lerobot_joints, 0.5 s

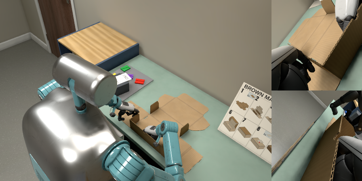R joints 36 21 -49 98 59 -73 -39, 401 -23 -2, 0 -1 -100, 5 100 -1, 26, tips 16 18 106, 16 75 107, 6 44 74. L joints 12 27 -27 130 18 -85 19, 395 148 46, -1 0 -100, -93 37 0, 28, tips 16 -17 106, 16 -76 107, 6 -44 75. Torso joints 347. Base. Camera -238 -596 1146, 50 54 -67, 73 -68 0
{"right_j1.pos": 36.2, "right_j2.pos": 20.6, "right_j3.pos": -48.6, "right_j4.pos": 97.7, "right_j5.pos": 58.9, "right_j6.pos": -73.3, "right_j7.pos": -38.6, "right_grip.pos": 28, "right_thumb_x.pos": 16.0, "right_thumb_y.pos": 17.9, "right_thumb_z.pos": 106.3, "right_index_x.pos": 16.3, "right_index_y.pos": 75.2, "right_index_z.pos": 106.9, "right_middle_x.pos": 6.2, "right_middle_y.pos": 43.6, "right_middle_z.pos": 74.0, "left_j1.pos": 11.9, "left_j2.pos": 26.6, "left_j3.pos": -26.8, "left_j4.pos": 130.2, "left_j5.pos": 18.3, "left_j6.pos": -85.1, "left_j7.pos": 18.9, "left_grip.pos": 29, "left_thumb_x.pos": 16.2, "left_thumb_y.pos": -17.2, "left_thumb_z.pos": 106.5, "left_index_x.pos": 16.2, "left_index_y.pos": -76.4, "left_index_z.pos": 106.9, "left_middle_x.pos": 6.1, "left_middle_y.pos": -43.6, "left_middle_z.pos": 74.7, "t1.pos": 346.7, "forward.pos": 0.0, "left.pos": 0.0, "turn_left.pos": 0.0}

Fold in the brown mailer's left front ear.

{"right_j1.pos": 35.8, "right_j2.pos": 20.6, "right_j3.pos": -49.3, "right_j4.pos": 96.2, "right_j5.pos": 58.1, "right_j6.pos": -73.3, "right_j7.pos": -39.4, "right_grip.pos": 31, "right_thumb_x.pos": 15.7, "right_thumb_y.pos": 16.9, "right_thumb_z.pos": 106.5, "right_index_x.pos": 15.3, "right_index_y.pos": 78.2, "right_index_z.pos": 111.9, "right_middle_x.pos": 6.1, "right_middle_y.pos": 43.5, "right_middle_z.pos": 73.3, "left_j1.pos": 12.2, "left_j2.pos": 16.7, "left_j3.pos": -34.6, "left_j4.pos": 130.5, "left_j5.pos": 0.9, "left_j6.pos": -93.3, "left_j7.pos": 28.9, "left_grip.pos": 29, "left_thumb_x.pos": 16.3, "left_thumb_y.pos": -16.8, "left_thumb_z.pos": 106.4, "left_index_x.pos": 16.2, "left_index_y.pos": -77.4, "left_index_z.pos": 107.9, "left_middle_x.pos": 6.1, "left_middle_y.pos": -43.6, "left_middle_z.pos": 74.7, "t1.pos": 346.1, "forward.pos": -0.1, "left.pos": 0.0, "turn_left.pos": 0.0}
